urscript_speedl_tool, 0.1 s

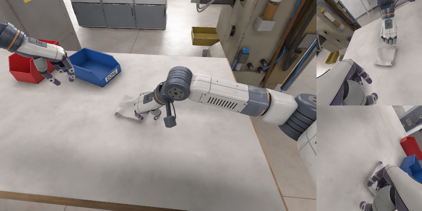R -36 464 366, 7 97 24, -99 5 9, 23, tips 15 21 124, 15 75 126, 7 43 74, -10 41 66, -22 39 59. L -303 311 399, 0 100 0, -89 0 -46, 13, tips 15 -27 124, 15 -67 126, 6 -44 74, -10 -41 66, -22 -39 59. Base. Camera 484, 0 73 68, 100 0 0

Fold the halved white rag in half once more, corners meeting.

speedl(in_tool([-0.047, 0.035, -0.072, 0.00, 0.00, 0.00]), a=5) # right
rq_move(194) # right
set_thumb([0.000, 0.000, 0.000]) # right
set_index([0.000, 0.000, 0.000]) # right
set_middle([0.000, 0.000, 0.000]) # right
set_ring([0.000, 0.000, 0.000]) # right
set_little([0.000, 0.000, 0.000]) # right
speedl(in_tool([0.000, 0.000, 0.000, 0.00, 0.00, 0.00]), a=5) # left
rq_move(221) # left
set_thumb([0.000, 0.000, 0.000]) # left
set_index([0.000, 0.000, 0.000]) # left
set_middle([0.000, 0.000, 0.000]) # left
set_ring([0.000, 0.000, 0.000]) # left
set_little([0.000, 0.000, 0.000]) # left
set_base([0.000, 0.000, 0.00])
